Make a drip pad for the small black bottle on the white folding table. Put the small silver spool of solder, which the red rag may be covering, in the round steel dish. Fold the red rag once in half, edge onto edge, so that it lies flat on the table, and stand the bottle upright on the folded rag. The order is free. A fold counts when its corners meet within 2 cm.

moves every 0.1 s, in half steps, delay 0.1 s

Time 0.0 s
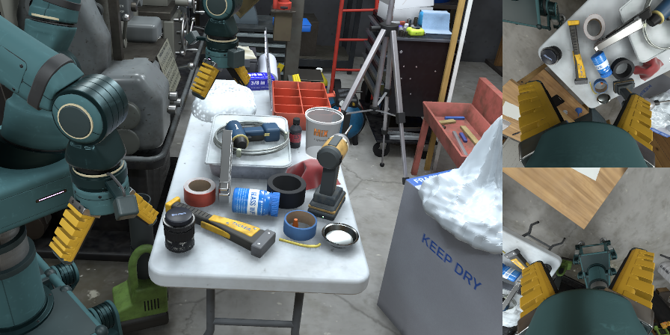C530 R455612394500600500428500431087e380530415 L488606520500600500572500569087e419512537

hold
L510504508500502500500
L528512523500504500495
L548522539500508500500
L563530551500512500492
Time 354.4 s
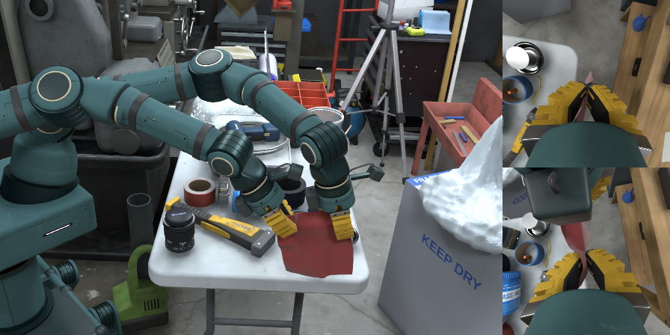C530 R525651459560580499498500400000e415596479 L553652458531595499498499400000e484598523

hold
hold
hold
hold
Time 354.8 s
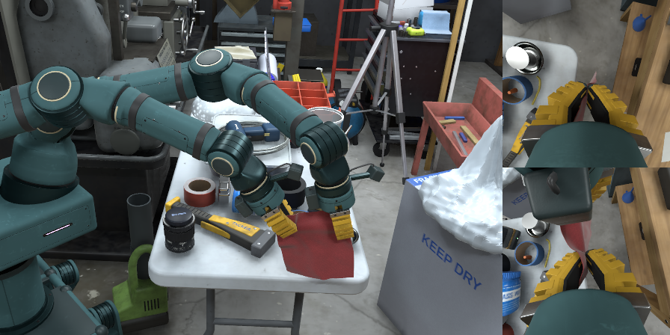C530 R525651459560580499498500400000e415596479 L553652458531595499498499400000e484598523

hold
hold
hold
hold
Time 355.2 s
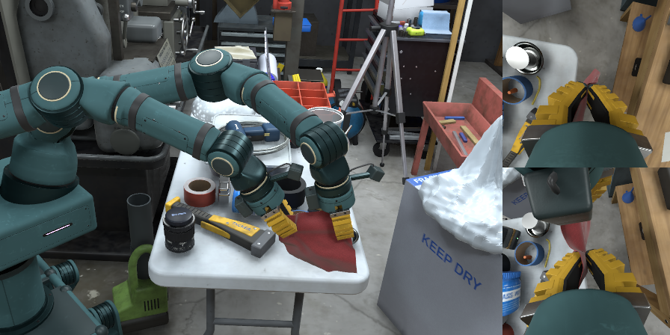C530 R525651459560580499499500400000e415596479 L553652458531595499498499400000e484598523

hold
hold
hold
hold
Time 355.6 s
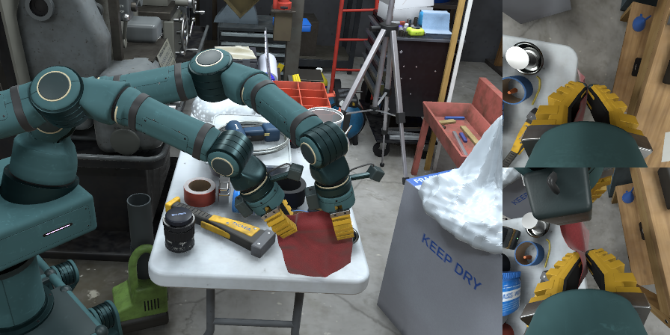C530 R525651459560580499498500400000e415596479 L553652458531595499498499400000e484598523

hold
hold
hold
hold
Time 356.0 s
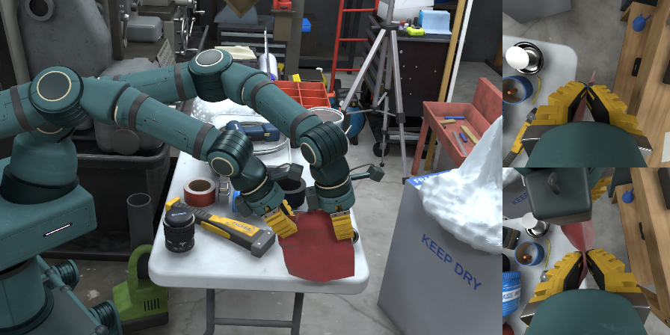C530 R525651459560580499498500400000e415596479 L553652458531595499498499400000e484598523

hold
hold
hold
hold
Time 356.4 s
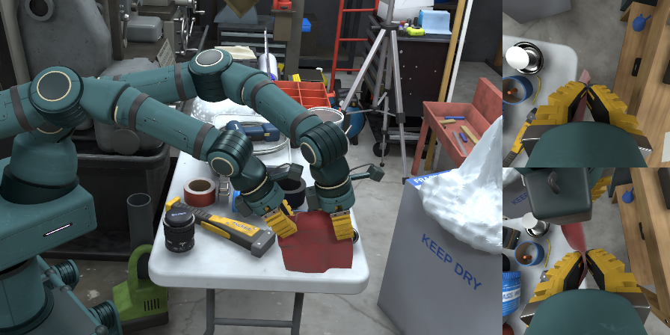C530 R525651459560580499498500400000e415596479 L553652458531595499498499400000e484598523

hold
hold
hold
hold
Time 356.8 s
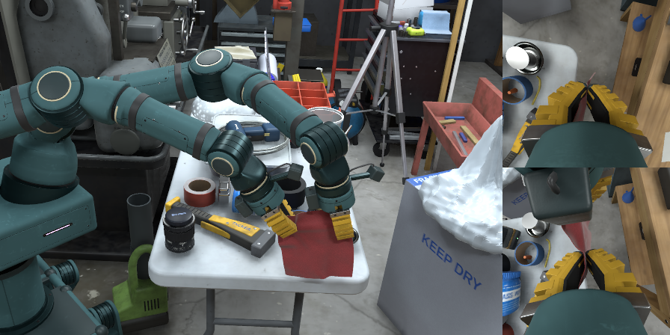C530 R525651459560580499499500400000e415596479 L553652458531595499498499400000e484598523

hold
hold
hold
hold
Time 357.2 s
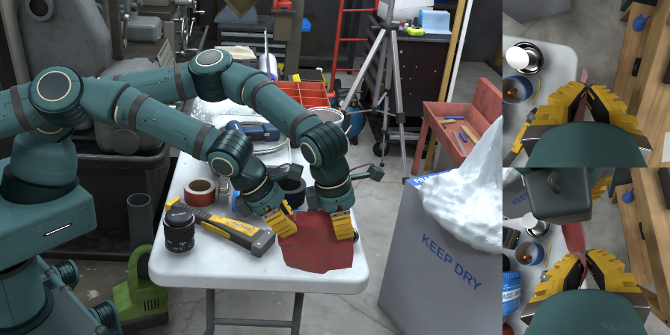C530 R525651459560580499498500400000e415596479 L553652458531595499498499400000e484598523

hold
hold
hold
hold
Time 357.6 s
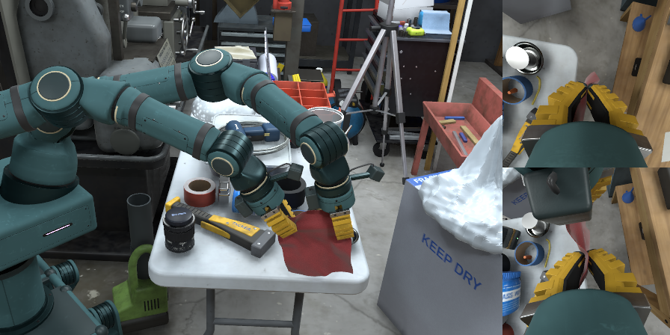C530 R525651459560580499498500400000e415596479 L553652458531595499498499400000e484598523

hold
hold
R500508493500500504500 L501518495501500509500
R502520487501500509500 L503538489500500516500e510538473
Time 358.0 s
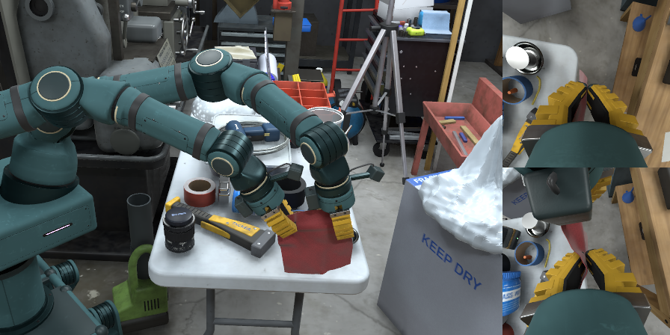C530 R525651459560580499499500400000e415596478 L553652458530595499498499400000e484599522

R501536483501500509500 L504558484501500518500e512550465
R502548487501500509500 L505564488500500516500e510548466
R501546502 L503556501501500509500e505536485
R499544517 L501550518
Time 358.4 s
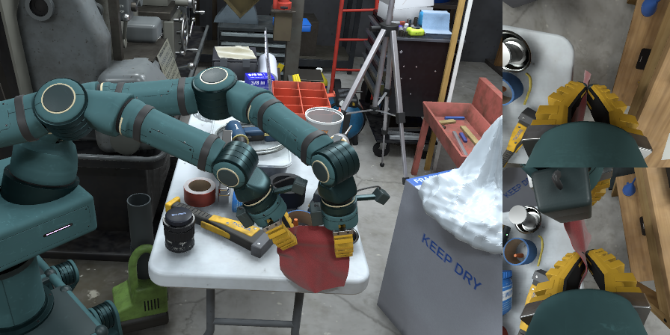C530 R525659456554584499499500400000e418603474 L554665456518598499498500400000e486609516

R500534539 L502536538
R500524556 L501524557
R500516567 L502516566
R499514573 L502514571
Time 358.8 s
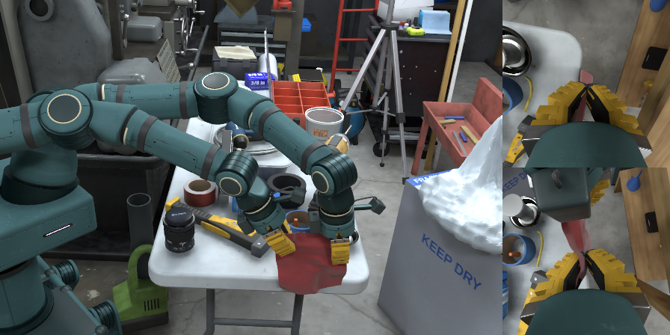C530 R526666465554584499498500400000e417608479 L554672465518598500498500400000e486610525

R499512573505500501500 L503514572505500501500e490500550
R501512572512500500500 L502514573512500500500e492500542
R501512564519500500500 L502514566519500500500
R500510556523500500500 L502510555523500500500
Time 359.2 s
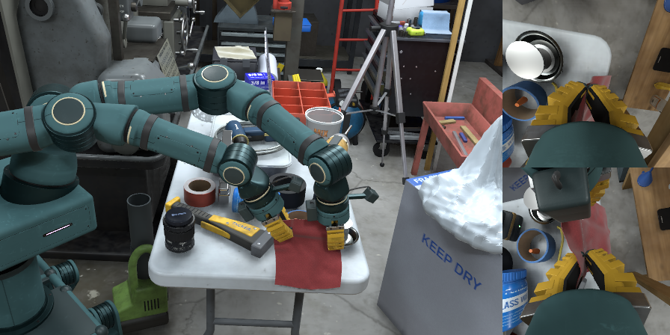C530 R526669480555584504498506400000e417612483 L554675480517598505498505400000e484610534

R500506532516500500500 L502506531516500500500
hold
L501498502502498499500
R498498501
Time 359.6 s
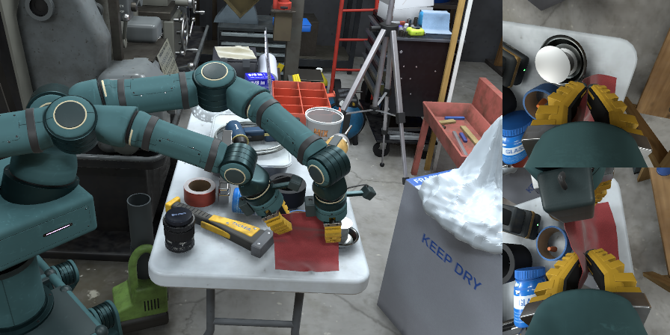C530 R526670486555583511498515401000e417612483 L554676486517597514498514401000e484609534

L502500499
hold
hold
hold
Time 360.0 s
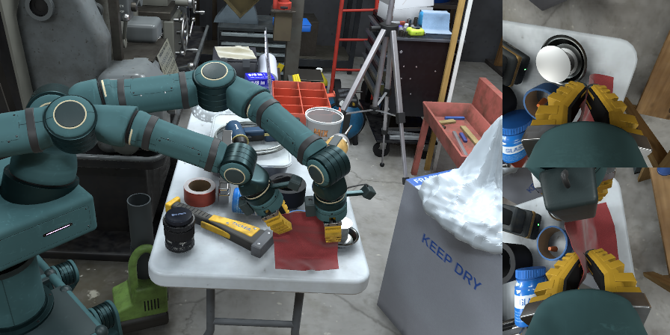C530 R526670486555583512498515401000e417612483 L554676486518597514499515401000e484609533

hold
hold
hold
hold
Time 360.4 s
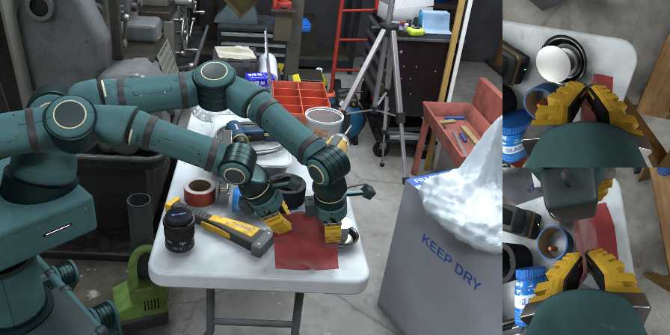C530 R526670486555583512498515401000e417612483 L554676486518597514499515401000e484609533

hold
hold
hold
hold
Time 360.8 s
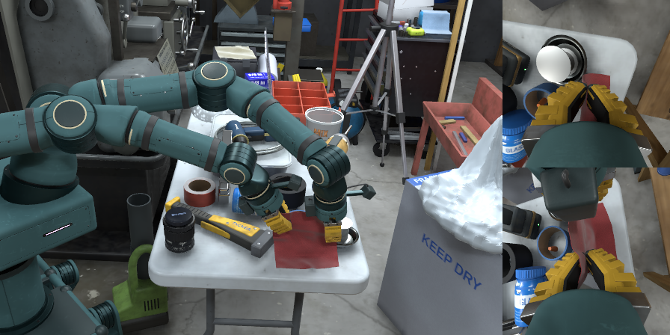C530 R526670486555583512498515401000e417612483 L554676486518597514499515401000e484609533

hold
hold
hold
hold
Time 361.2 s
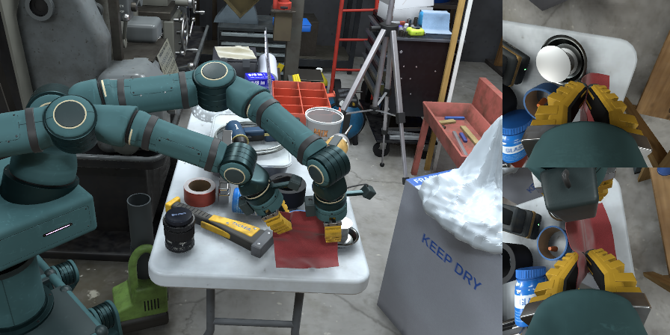C530 R526670486555583512498515401000e417612483 L554676486518597514499515401000e484609533

hold
hold
hold
hold
